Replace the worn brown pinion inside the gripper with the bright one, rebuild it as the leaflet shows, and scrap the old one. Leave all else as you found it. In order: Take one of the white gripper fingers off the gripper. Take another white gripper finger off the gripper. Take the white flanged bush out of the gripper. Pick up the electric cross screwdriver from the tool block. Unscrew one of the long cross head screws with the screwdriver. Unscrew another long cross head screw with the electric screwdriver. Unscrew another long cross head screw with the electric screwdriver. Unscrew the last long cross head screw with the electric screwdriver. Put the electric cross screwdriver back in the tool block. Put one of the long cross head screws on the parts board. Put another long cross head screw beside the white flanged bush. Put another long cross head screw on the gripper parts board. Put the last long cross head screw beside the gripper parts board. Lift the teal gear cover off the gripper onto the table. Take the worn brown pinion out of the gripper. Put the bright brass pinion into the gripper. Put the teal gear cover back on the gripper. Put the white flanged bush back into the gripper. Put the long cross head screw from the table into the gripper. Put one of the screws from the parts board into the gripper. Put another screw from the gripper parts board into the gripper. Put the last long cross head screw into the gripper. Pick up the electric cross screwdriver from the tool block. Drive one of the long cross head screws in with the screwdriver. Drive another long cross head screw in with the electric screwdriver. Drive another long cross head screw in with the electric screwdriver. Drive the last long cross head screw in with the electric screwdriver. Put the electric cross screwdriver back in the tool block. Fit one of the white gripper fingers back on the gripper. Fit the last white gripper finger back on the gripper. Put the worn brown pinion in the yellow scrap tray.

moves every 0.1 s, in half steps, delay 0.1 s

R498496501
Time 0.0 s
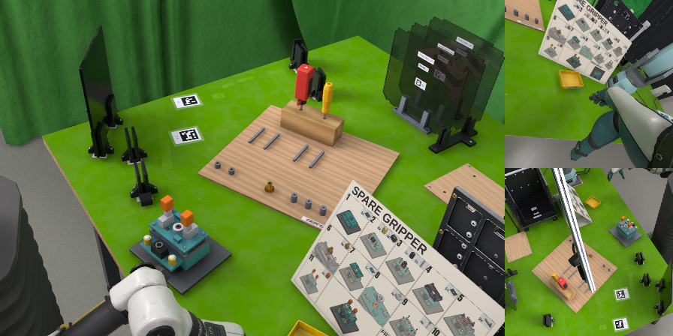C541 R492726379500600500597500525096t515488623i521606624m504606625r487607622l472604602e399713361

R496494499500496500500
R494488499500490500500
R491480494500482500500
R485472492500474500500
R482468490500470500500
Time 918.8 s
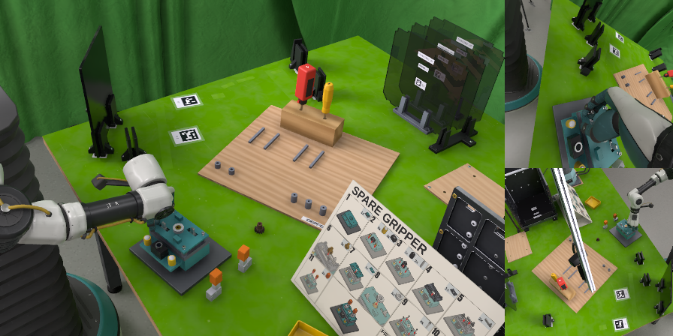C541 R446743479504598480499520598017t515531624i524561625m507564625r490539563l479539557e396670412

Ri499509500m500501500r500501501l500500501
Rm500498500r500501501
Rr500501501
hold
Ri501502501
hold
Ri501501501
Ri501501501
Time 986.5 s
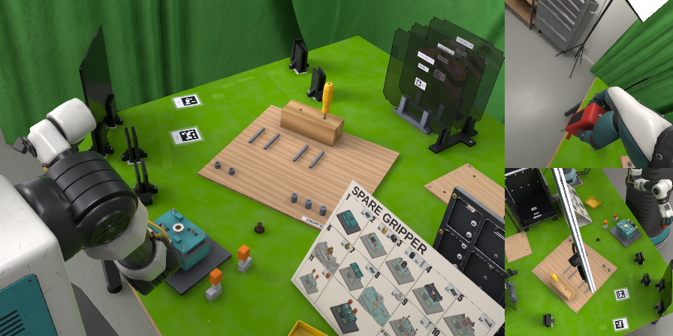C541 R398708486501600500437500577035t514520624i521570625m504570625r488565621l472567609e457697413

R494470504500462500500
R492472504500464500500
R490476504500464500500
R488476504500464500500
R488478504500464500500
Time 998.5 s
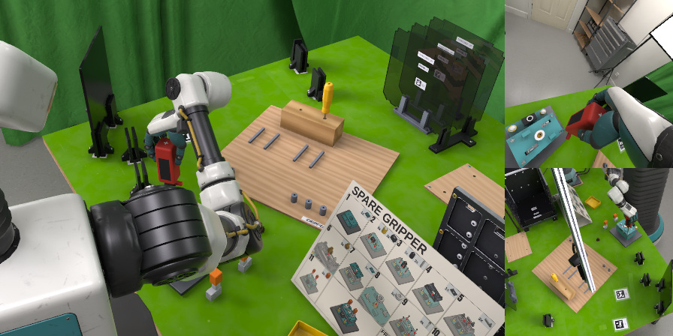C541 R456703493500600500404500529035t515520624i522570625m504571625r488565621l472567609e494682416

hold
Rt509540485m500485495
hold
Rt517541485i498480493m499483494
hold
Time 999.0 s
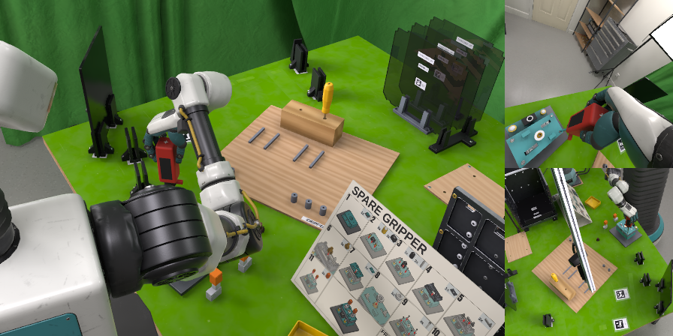C541 R456703493500600500404500529036t513520624i522569625m505571625r488564621l472567609e494682416

Rt507541485m499485495r500500501
hold
hold
Ri498477493r500505501
Ri499476492m501486495r500507501
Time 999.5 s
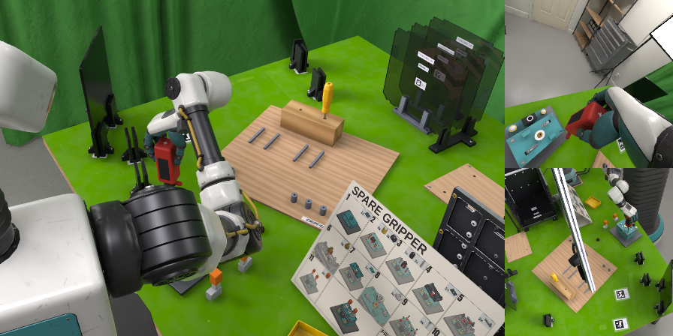C541 R456703493500600499404500529035t518521624i521571625m503571625r488562621l472567609e494682416

hold
Rt507539485m501484494r501500500
Rt512539486r501494499
Rt503540484i499478493m501486496r500495499
Ri499477493m501488497r499502500
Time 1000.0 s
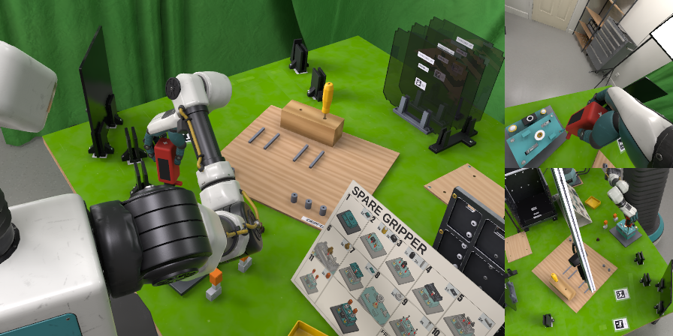C541 R456703493500600500404500529036t517521624i521571625m504571625r488563621l472567609e494682416

Rt500540484r499505501
Rt506539485i498478493m500484495r500501500
Rt515538486i498480494r501493498
hold
hold
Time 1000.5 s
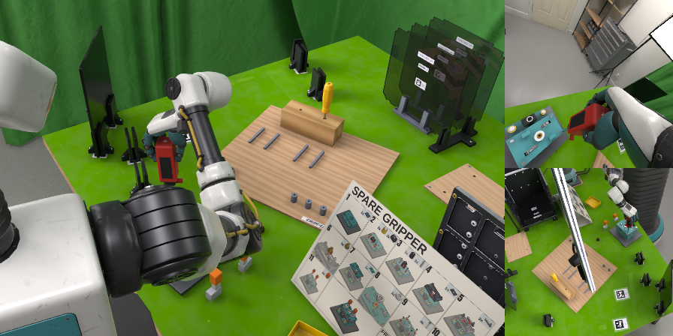C541 R456703493499600500404499529036t507522623i521570625m505575626r487565622l472567609e494682416

Rt510539485i499478493r501500500
hold
Rt515539486i498480494r500497499
Ri498478493r500499500
hold
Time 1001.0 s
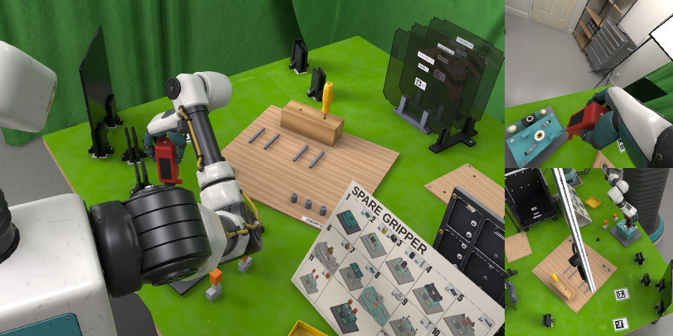C541 R456703493500600500404500529036t511522624i522571625m505574626r488563621l472567609e494682416

Rt509540485m499484495r500502500
hold
Rm499483495r500499500
hold
hold
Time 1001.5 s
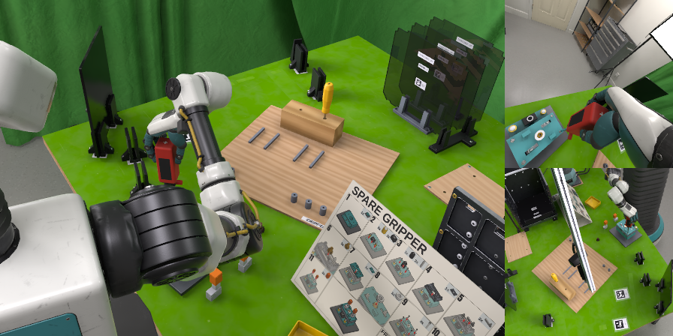C541 R456703493500600500404500529036t512522624i522571625m504574626r487564621l472567609e494682416

Rr500501500
hold
hold
hold
hold
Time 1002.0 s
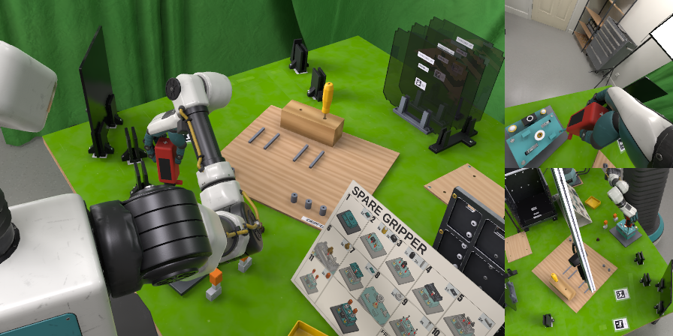C541 R456703493500600500404500529036t511522624i522571625m504574626r487564621l472567609e494682416

Rr501498500
Rt515539485m499482494r501496499
Rr501500500
Rr500505501
hold
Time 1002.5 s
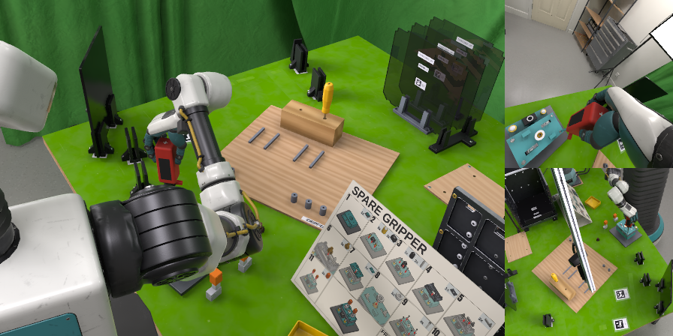C541 R456703493500600500404500529036t512521624i522571625m503574626r488563621l472567609e494682416

Rr500499500
Rt510539485r500495499
Ri498475492m501484495r500497499
Rt505539485r500503500
hold
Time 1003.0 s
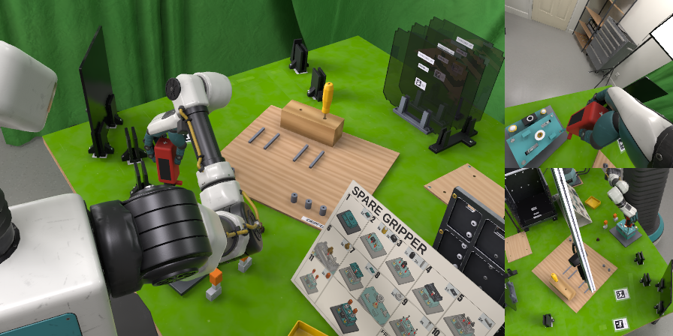C541 R456703493500600499404500529036t512522624i522572625m503574626r487563622l472567609e494682416

Ri499477492m500482494r501497499
hold
hold
Rm501484495r500500501
hold
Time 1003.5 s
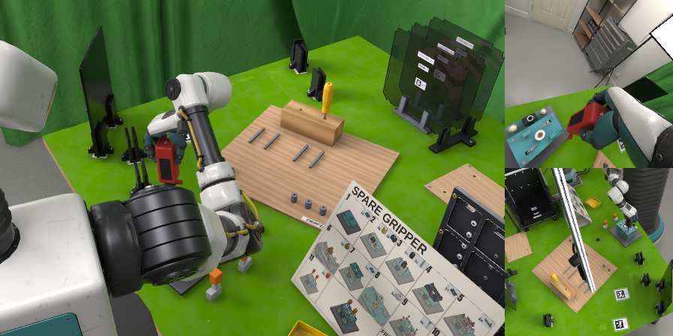C541 R456703493500600499404500529036t510522624i522570625m504574626r488564621l472567609e494682416

hold
Rt511540485i498478493m500483495r500503500
hold
hold
Rr501497499
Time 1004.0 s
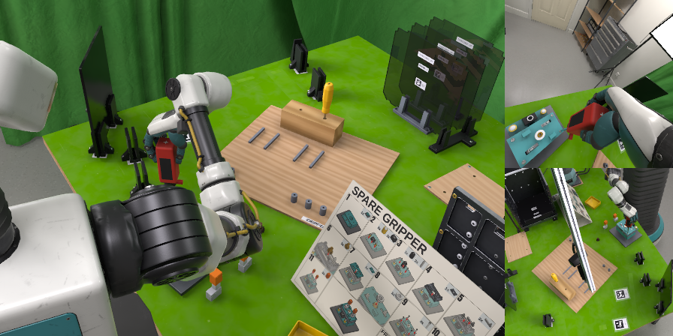C541 R456703493500600500404500529036t509522624i522570625m504574626r487565622l472567609e494682416

hold
hold
Rr500500501
hold
hold
